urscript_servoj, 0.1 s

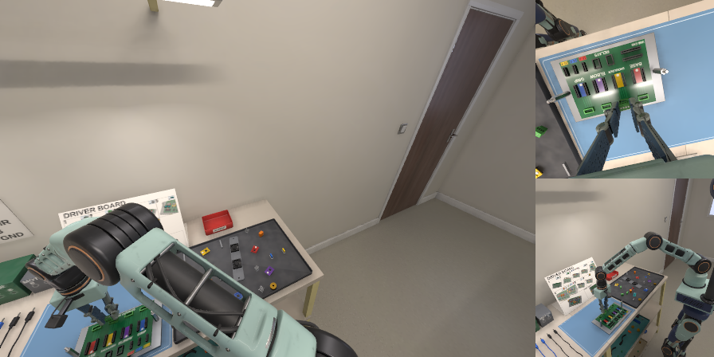R joints -42 57 6 68 -6 55 48, 475 442 65, 0 0 -100, 0 100 0, 22. Torso joints 440. Base. Camera 1 96 741, 78 -38 -51, -44 -90 0
servoj([-0.7279, 1.0033, 0.0991, 1.1895, -0.1058, 0.9514, 0.8430])
rq_move(215)
set_torso([0.440])
set_base([0.000, 0.000, 0.0000])

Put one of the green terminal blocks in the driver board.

servoj([-0.7319, 1.0121, 0.0954, 1.1746, -0.1050, 0.9657, 0.8521])
rq_move(255)
set_base([0.000, 0.000, 0.0001])
